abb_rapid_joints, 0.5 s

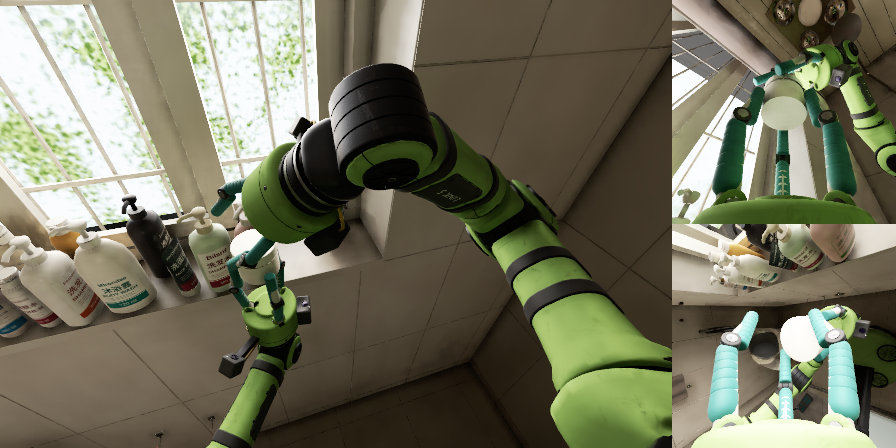R joints 80 26 -46 131 -108 97 75, 418 10 308, 49 52 -70, 40 -85 -35, 65. L joints 17 -8 -34 72 4 90 -145, 409 -1 254, -1 0 100, -94 -34 -1, 52. Torso joints 830. Camera 131 -24 550, 73 -22 -65, -29 -96 0
T_ROB_R: MoveAbsJ [79.9,26.3,-46.2,131.1,-108.0,97.0,75.4], vmax, fine, tool0;
T_ROB_R: g_MoveTo 64.8;
T_ROB_L: MoveAbsJ [17.4,-7.5,-34.5,71.6,3.5,90.2,-145.1], vmax, fine, tool0;
T_ROB_L: g_MoveTo 52.2;
Set_torso [830.2];

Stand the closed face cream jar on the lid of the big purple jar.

T_ROB_R: MoveAbsJ [80.0,26.1,-46.4,131.2,-108.1,97.6,77.0], vmax, fine, tool0;
T_ROB_R: g_MoveTo 47.8;
T_ROB_L: MoveAbsJ [17.0,-7.4,-34.2,72.2,3.4,89.4,-145.9], vmax, fine, tool0;
T_ROB_L: g_MoveTo 83.2;
